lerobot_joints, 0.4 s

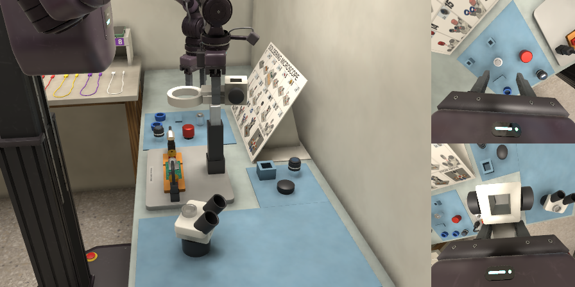R joints 113 25 -110 119 -71 13 11, 381 -63 279, 0 0 -100, -15 -99 0, 44. L joints 90 74 -112 120 -71 -11 -91, 359 316 153, 0 0 -100, -70 -71 0, 60. Torso joints 767. Base. Camera 269 -968 655, 10 86 -49, 99 -12 -1
{"right_j1.pos": 113.3, "right_j2.pos": 25.3, "right_j3.pos": -110.5, "right_j4.pos": 119.3, "right_j5.pos": -70.8, "right_j6.pos": 13.0, "right_j7.pos": 11.1, "right_grip.pos": 40, "left_j1.pos": 89.7, "left_j2.pos": 74.0, "left_j3.pos": -112.2, "left_j4.pos": 119.6, "left_j5.pos": -70.5, "left_j6.pos": -11.2, "left_j7.pos": -90.6, "left_grip.pos": 54, "t1.pos": 767.2, "forward.pos": 0.0, "left.pos": 0.0, "turn_left.pos": 0.0}

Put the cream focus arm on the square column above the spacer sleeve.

{"right_j1.pos": 112.0, "right_j2.pos": 15.7, "right_j3.pos": -107.1, "right_j4.pos": 119.6, "right_j5.pos": -70.1, "right_j6.pos": 12.7, "right_j7.pos": 14.8, "right_grip.pos": 23, "left_j1.pos": 89.7, "left_j2.pos": 73.9, "left_j3.pos": -112.2, "left_j4.pos": 119.6, "left_j5.pos": -70.4, "left_j6.pos": -11.3, "left_j7.pos": -90.6, "left_grip.pos": 54, "t1.pos": 767.8, "forward.pos": -0.1, "left.pos": 0.1, "turn_left.pos": 0.0}
